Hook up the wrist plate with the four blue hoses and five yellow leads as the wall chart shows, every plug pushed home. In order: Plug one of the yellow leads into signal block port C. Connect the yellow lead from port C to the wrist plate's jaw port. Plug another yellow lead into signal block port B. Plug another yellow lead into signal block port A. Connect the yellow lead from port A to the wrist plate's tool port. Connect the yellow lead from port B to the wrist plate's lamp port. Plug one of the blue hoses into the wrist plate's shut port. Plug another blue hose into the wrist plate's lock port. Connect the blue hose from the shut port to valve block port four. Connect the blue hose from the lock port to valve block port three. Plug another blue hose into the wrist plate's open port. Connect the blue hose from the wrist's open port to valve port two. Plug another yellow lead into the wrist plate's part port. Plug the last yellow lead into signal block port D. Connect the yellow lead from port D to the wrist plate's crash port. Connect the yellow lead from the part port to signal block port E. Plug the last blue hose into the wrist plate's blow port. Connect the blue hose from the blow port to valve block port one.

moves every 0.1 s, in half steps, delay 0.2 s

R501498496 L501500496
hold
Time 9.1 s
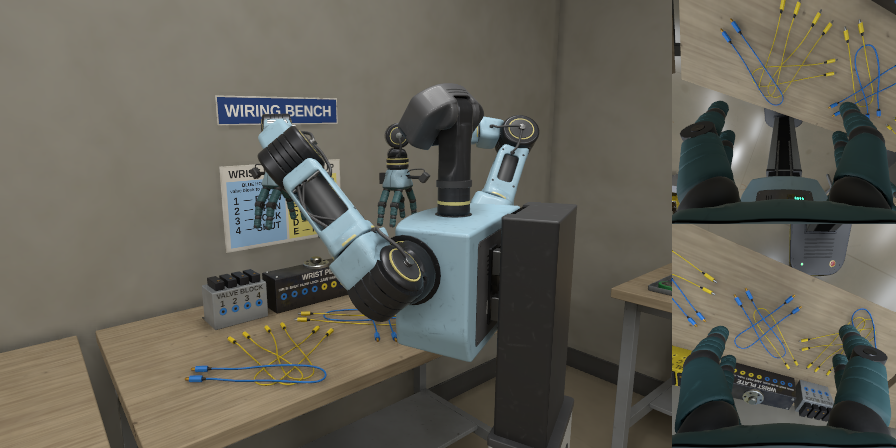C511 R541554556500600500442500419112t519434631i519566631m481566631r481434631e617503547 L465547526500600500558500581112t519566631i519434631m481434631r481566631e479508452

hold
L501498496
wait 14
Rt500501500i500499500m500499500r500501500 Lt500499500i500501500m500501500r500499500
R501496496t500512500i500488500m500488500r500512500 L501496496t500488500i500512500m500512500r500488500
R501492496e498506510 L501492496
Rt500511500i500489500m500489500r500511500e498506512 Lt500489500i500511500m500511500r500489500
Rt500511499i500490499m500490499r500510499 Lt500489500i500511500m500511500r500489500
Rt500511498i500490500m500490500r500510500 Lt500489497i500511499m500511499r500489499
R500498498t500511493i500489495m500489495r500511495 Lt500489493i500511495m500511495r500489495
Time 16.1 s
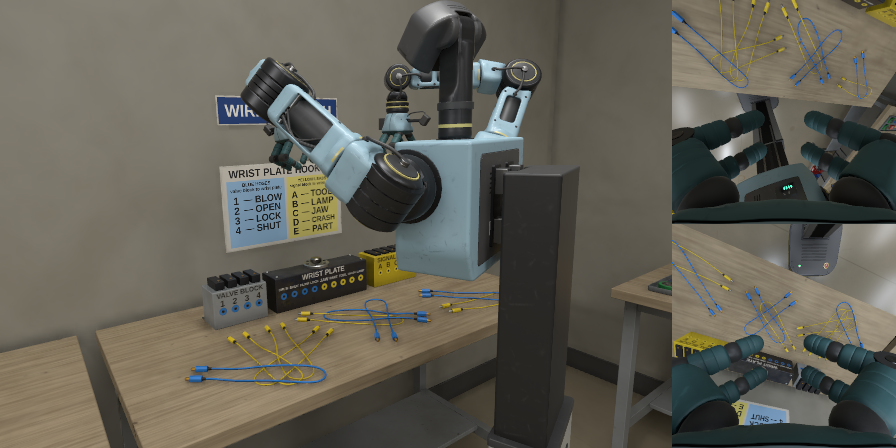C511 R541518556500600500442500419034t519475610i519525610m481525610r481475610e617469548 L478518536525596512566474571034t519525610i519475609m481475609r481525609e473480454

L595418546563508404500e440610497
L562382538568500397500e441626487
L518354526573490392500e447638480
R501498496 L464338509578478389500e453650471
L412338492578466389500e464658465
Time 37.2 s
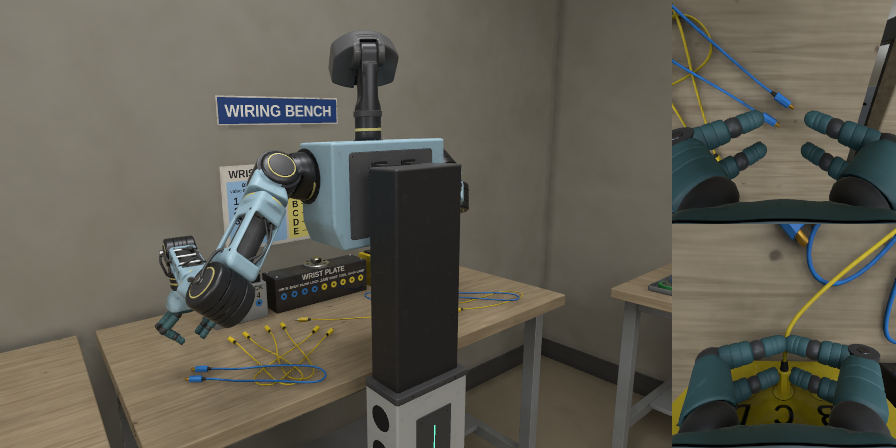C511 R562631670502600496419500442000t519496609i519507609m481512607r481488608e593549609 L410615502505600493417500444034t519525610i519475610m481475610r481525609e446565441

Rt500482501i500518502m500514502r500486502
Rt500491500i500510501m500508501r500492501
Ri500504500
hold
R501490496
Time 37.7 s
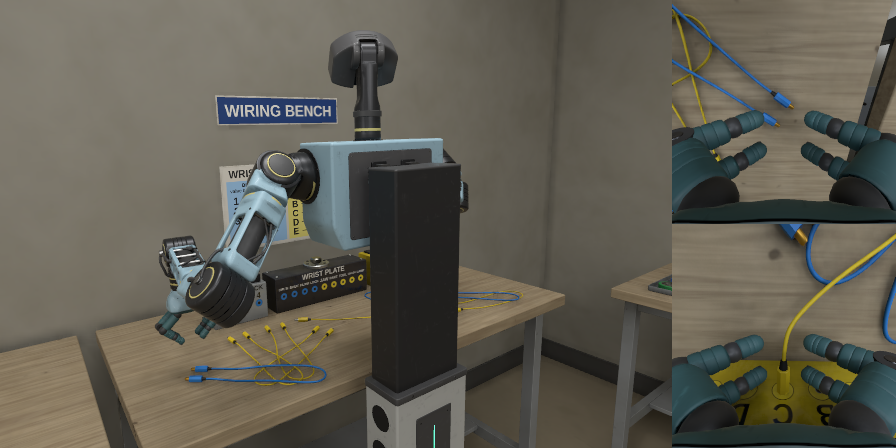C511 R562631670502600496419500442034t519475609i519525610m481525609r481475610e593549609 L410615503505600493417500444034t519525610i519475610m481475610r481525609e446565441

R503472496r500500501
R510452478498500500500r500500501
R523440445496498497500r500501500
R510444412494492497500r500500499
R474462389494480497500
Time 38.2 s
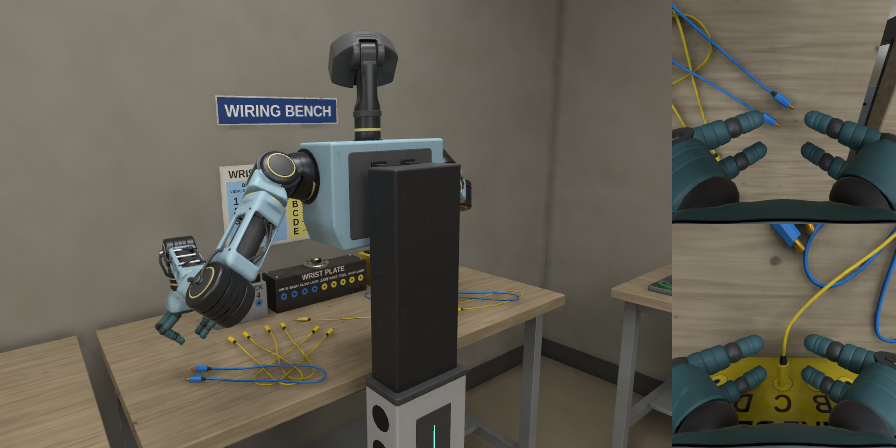C511 R563627669503600496419500442034t519475609i519526610m481525609r481475610e595547608 L410615503505600493417500444034t519525610i519475610m481475610r481525609e446565441

R429480381496470499500
R396494383496462499500
R378500390498460500500
R372504392498458500500
R371504394498458502500
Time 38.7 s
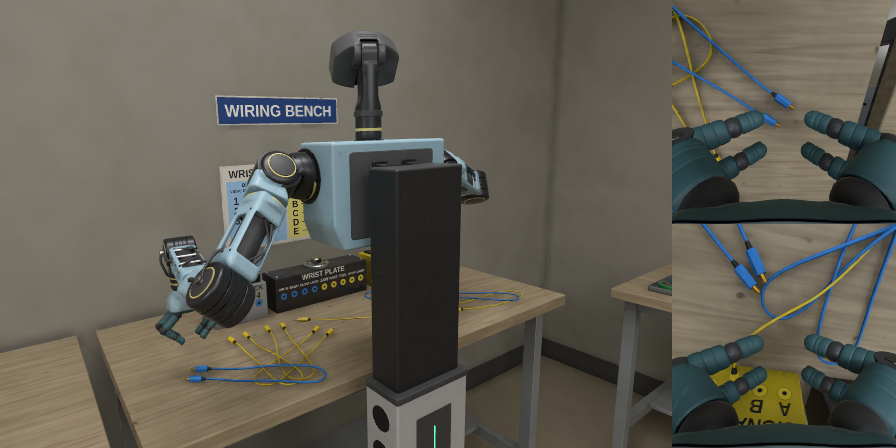C511 R554621648506600495429501429034t519475609i519526610m481525609r481475609e606541604 L410615502505600493417500444034t519525610i519475610m481475610r481525609e446565441

R371504394498458502500e442546517
R371502396500460502500
R371502398500460500500
R371502398500460500500
R371502398500458502500
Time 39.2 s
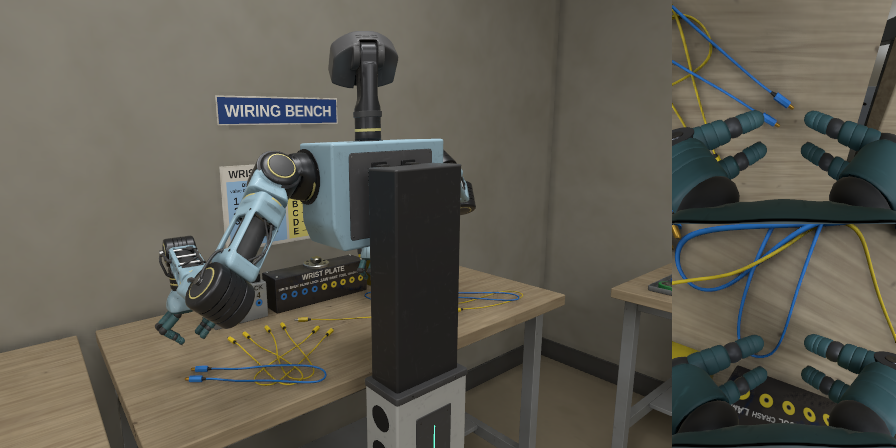C511 R528622628507600497452500412034t519475609i519526610m481525609r481475609e596549606 L410615502505600493417500444034t519525610i519475610m481475610r481525609e446565441

R371502398500458502500
R369502398500458502500
R369504398500460502500
R369506398500460502500
R376518403500462500500
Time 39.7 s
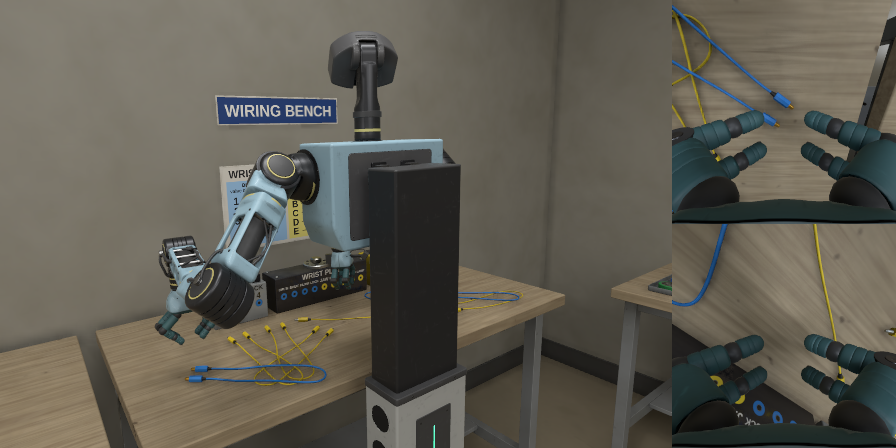C511 R502623608508600498479500402034t519475609i519526610m481525609r481475609e576560608 L410615502505600493417500444034t519525610i519475610m481475610r481525609e446565441

R388540412500464502500
R415562431500472502500
R449574458502482502500
R477564479
R495542495
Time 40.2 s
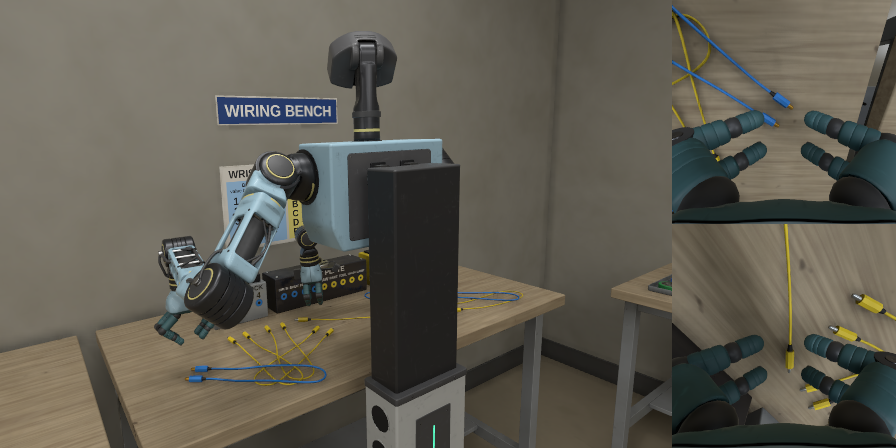C511 R479630590509600500503499400034t519475609i519526610m481525609r481475609e551566602 L409616502505600493417500444034t519525610i519475610m481475610r481525609e446565441

R502520498
hold
hold
hold
hold
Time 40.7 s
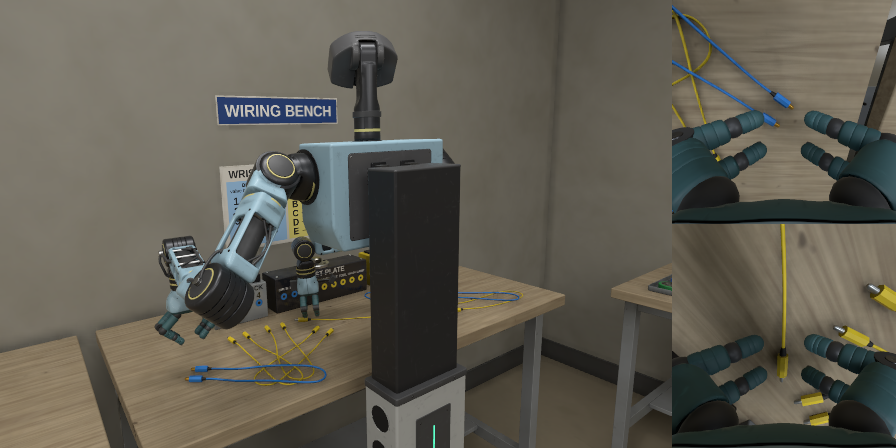C511 R477637589508600501505500400034t519475609i519526610m481525609r481475609e547568599 L409616502505600493417500444034t519525610i519475610m481475610r481525609e446565441

hold
R506500501
hold
R506500501
hold
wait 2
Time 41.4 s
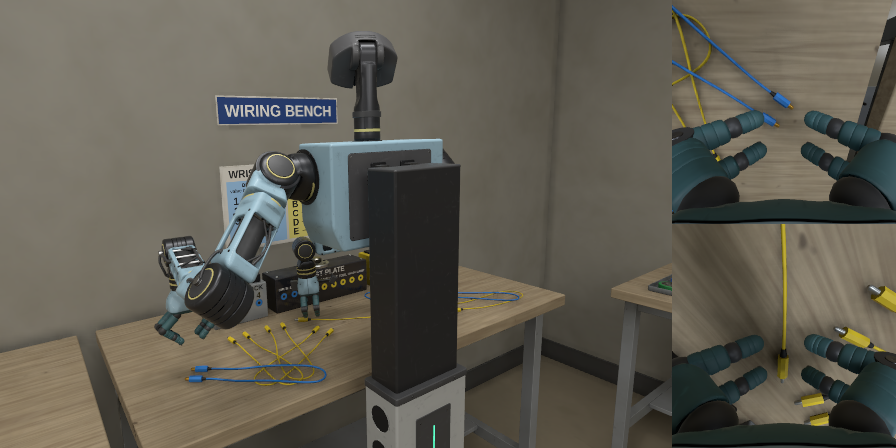C511 R477637589508600501505500400034t519475609i519526610m481525609r481475609e548568599 L409616502505600493417500444034t519525610i519475610m481475610r481525609e446565441

R502516500500506500500t500505500i500496499m500495500r500505500
R502530500498512500500
R502538500r500505500
R502532500t500505500i500495500m500495500r500505500
R502522498t500505500i500495500m500495500r500505500
Rt500505500i500495500m500495500r500505500
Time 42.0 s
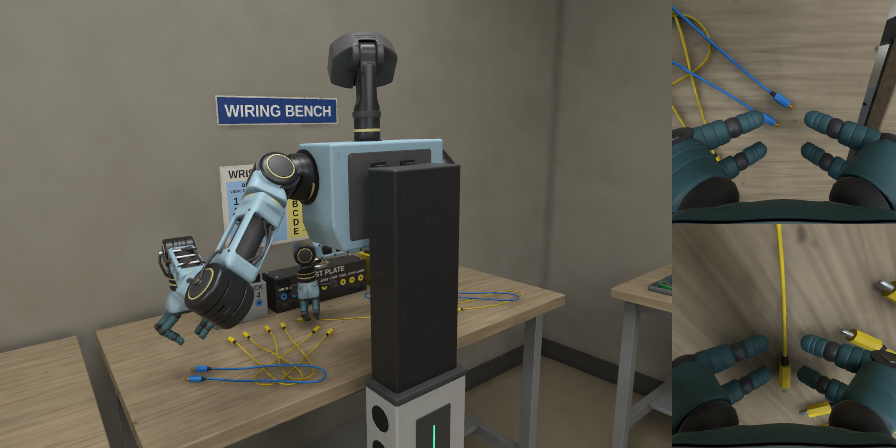C511 R477641589508600499500499400026t519480609i519522609m481521609r481480609e547569598 L409616502505600493417500444034t519525610i519475610m481475610r481525609e446565441

Rt500505500i500495500m500495500r500505500
Rt500505500i500495500m500495500r500505500
Rt500505500i500495500m500495501r500504501
Rt500505500i500495500m500498501r500502501
Rt500505500i500495500m500501501r500499501
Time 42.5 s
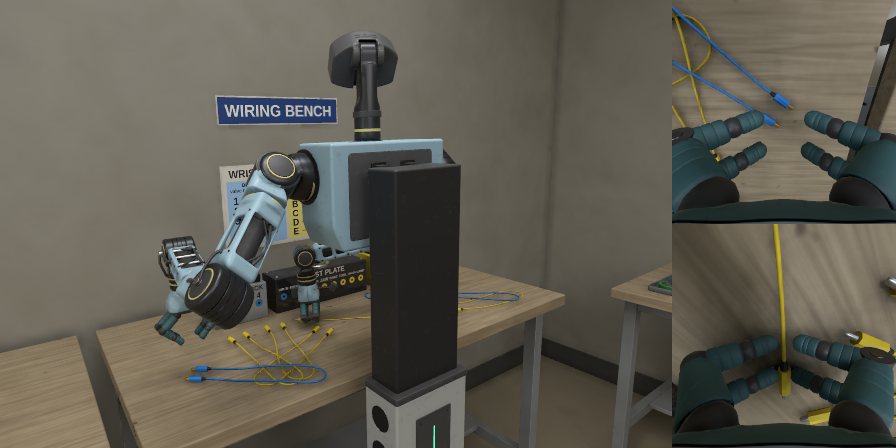C511 R477643589508600499500499400011t519488609i519515609m481514608r481487608e547570597 L409616502505600493417500444034t519525610i519475610m481475610r481525609e446565441

Rt500505499i500495500
Rt500505499i500495500
Rt500505500i500495500
Rt500505500i500495500
Rt500506499i500494499
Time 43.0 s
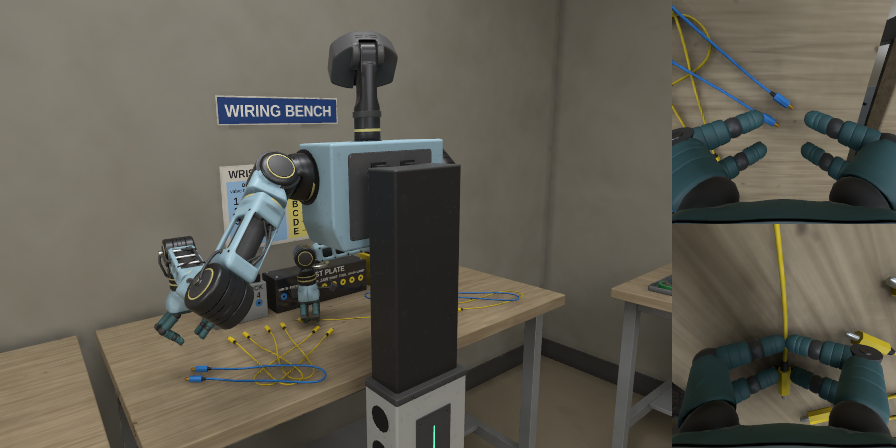C511 R477643589507600499500499400000t519494609i519509610m481513608r481487608e547570597 L409616502505600493417500444034t519525610i519475610m481475610r481525609e446565441

Rt500503498i500496497m500498500r500502500
Rt500506494i500490492m500492496r500508496
Rt500509491i500486488m500488492r500512492
Rt500510491i500485487m500487491r500513491
hold
